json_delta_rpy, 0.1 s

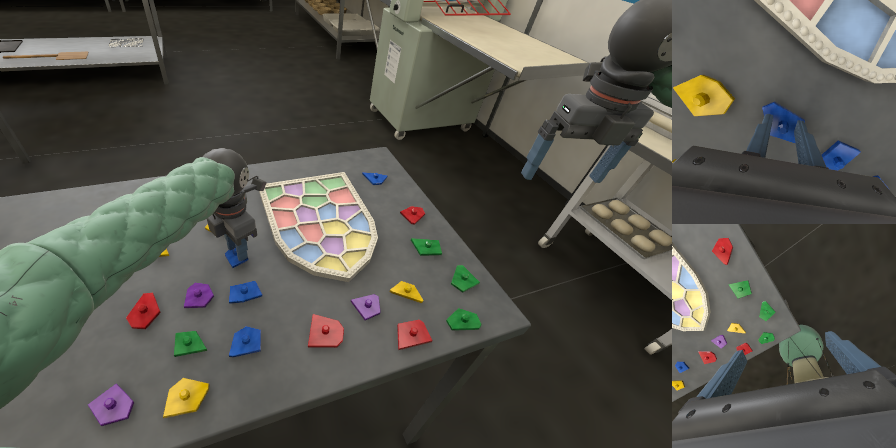R 638 69 307, 0 0 -100, 0 -100 0, 110. L 699 643 20, 0 0 -100, -75 -66 0, 32. Base. Camera 177 482 615, 72 -7 -69, -3 -100 8

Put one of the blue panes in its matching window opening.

{"left": {"position": {"x": 0.3, "y": 0.4, "z": 0.5}, "grip": 0.25}}
